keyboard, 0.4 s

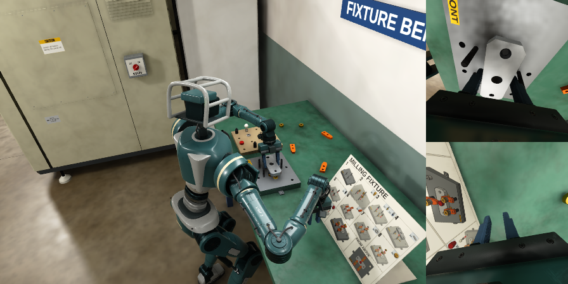R 308 1019 828, -1 100 0, -98 -1 -21, 27. L 194 1010 1200, 5 96 -26, 98 0 19, 58. Base. Camera 1085, -6 57 82, 99 11 0

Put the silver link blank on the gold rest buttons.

L> f10 s1 z15
